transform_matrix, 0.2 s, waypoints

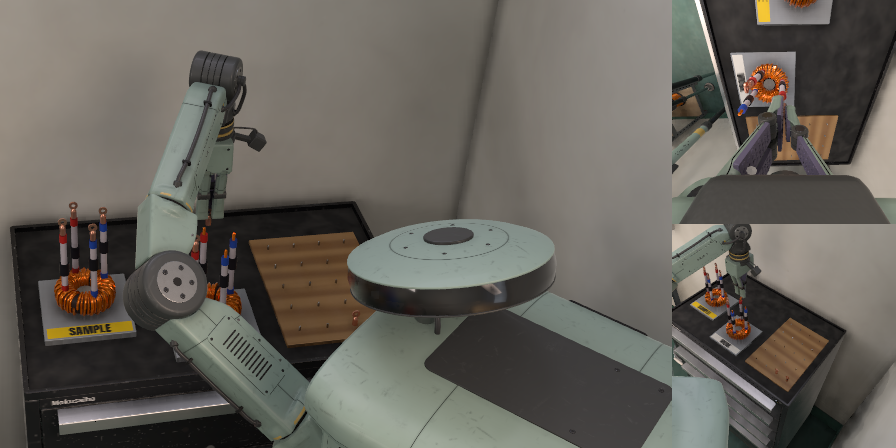R 659 -198 207, 2 -1 -100, 75 -66 2, 1. Base. Camera -288 1021 1244, 41 -72 -56, -83 -56 10
matrix: 0.657 0.754 0.015 0.659 0.754 -0.657 -0.010 -0.198 0.003 0.018 -1.000 0.207; gripper: 0.001
base: 0.000 0.000 0.000

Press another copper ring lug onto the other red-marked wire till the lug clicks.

matrix: 0.656 0.755 0.019 0.663 0.755 -0.656 -0.006 -0.192 0.008 0.018 -1.000 0.207; gripper: 0.000
